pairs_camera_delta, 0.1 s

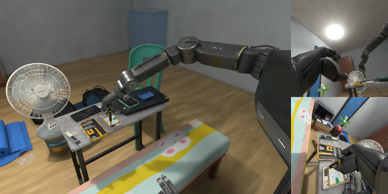R -172 78 869, -2 85 53, -100 -2 -2, 6, tips 13 30 104, 20 48 105, 5 49 105, -8 36 46, -19 35 42. L 60 262 529, -43 -28 86, 43 77 47, 41, tips 12 -13 105, 20 -66 106, 5 -66 105, -8 -34 55, -18 -33 50. Camera 602, 0 -87 -50

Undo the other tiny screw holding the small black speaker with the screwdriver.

R: position x=-1 y=+1 z=+3 rotation rx=-0.1 ry=-19.3 rz=-10.6 grip=-6 thumb thumb_x=+2 thumb_y=+19 thumb_z=-7 index index_x=-2 index_y=-10 index_z=-4 middle middle_x=+0 middle_y=-9 middle_z=-4 ring ring_x=+0 ring_y=-1 ring_z=+1 little little_x=+0 little_y=+0 little_z=+0 | L: position x=+0 y=+0 z=+0 rotation rx=-0.1 ry=+0.0 rz=+0.0 thumb thumb_x=+0 thumb_y=+0 thumb_z=+0 ring ring_x=+0 ring_y=+0 ring_z=+0 little little_x=+0 little_y=+0 little_z=-1
